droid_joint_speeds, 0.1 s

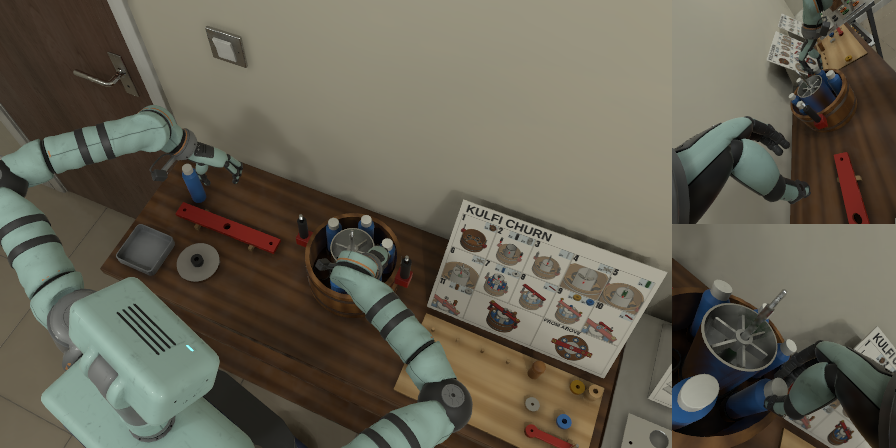R joints 75 37 -66 99 72 -97 104, 542 -37 153, -1 1 -100, 100 5 -1, 20, tips 12 22 105, 17 55 105, 3 54 105. L joints 88 99 -80 109 134 -58 -7, 470 325 281, 0 -1 -100, -70 71 0, 47, tips 13 -10 105, 18 -69 105, 4 -69 105. Torso joints 265. Base. Camera 64 -359 1352, 38 33 -86, 61 -79 -4

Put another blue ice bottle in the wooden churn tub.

[0.17, 0.15, 0.15, 0.09, 0.32, -0.06, -0.23, 0.72, -0.001, -0.016, 0.001, 0.001, 0.011, 0.001, -0.001, 0.021, 0.000, -0.12, 0.14, -0.12, 0.06, -0.54, 0.34, 0.61, 0.39, 0.000, 0.000, 0.000, 0.000, 0.000, 0.000, 0.000, 0.000, 0.000, 0.000, 0.000, 0.000, 0.00]
